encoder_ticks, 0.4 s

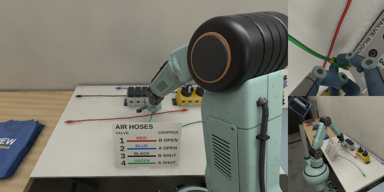R joints -8 21 121 -25 16 44, 469 46 61, 30 -6 -95, 93 -21 30, 19, tips 0 28 101, 12 3 142, -12 2 142. Torso joints 281. Base. Camera 50 192 670, 66 -15 -74, -22 -98 0
1953,2288,3419,1760,2227,2553,19,0,28,101,12,3,142,-12,2,142,281,0,0,2048

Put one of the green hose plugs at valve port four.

1961,2295,3405,1787,2229,2508,4,0,28,101,-7,0,132,6,1,132,281,0,0,2048
